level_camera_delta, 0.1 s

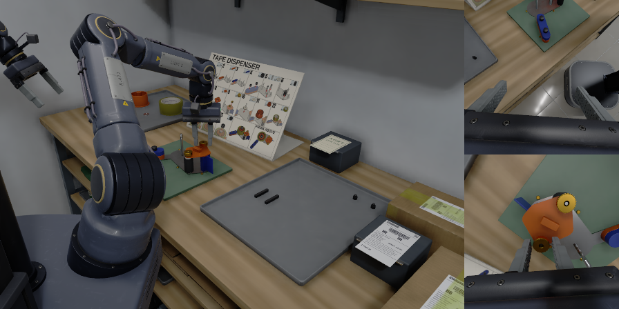R -89 517 1045, 0 100 0, -100 0 3, 32. L -549 382 1079, 57 82 -4, -7 0 -100, 110. Base. Camera 607, 0 47 88, 100 0 0

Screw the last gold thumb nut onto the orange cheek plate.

R500500500500499500506 L500500500 B500500500
